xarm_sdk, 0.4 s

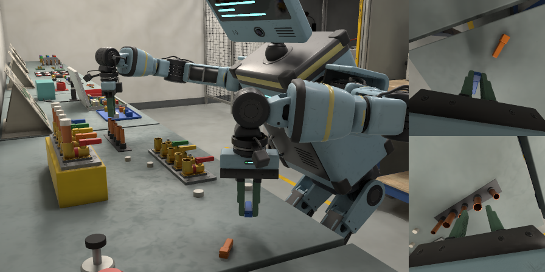R 577 -441 106, -1 0 -100, -32 -95 0, 40. L 488 446 56, 0 0 -100, 87 -49 0, 16. Base. Camera 877 1118 408, -39 -89 -25, -91 40 -1
right.set_servo_cartesian([577.1, -441.3, 105.8, 180.0, 0.3, -18.9])
right.set_gripper_position(311)
left.set_servo_cartesian([488.5, 446.4, 55.8, 179.9, 0.0, 60.6])
left.set_gripper_position(121)
base.move(0.0, 0.0, 0.0)

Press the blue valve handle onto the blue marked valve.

right.set_servo_cartesian([576.9, -441.4, 106.0, 180.0, 0.3, -18.9])
left.set_servo_cartesian([484.6, 389.3, 93.9, 179.8, -0.1, 55.3])
left.set_gripper_position(92)
base.move(-0.1, 0.1, 0.0)
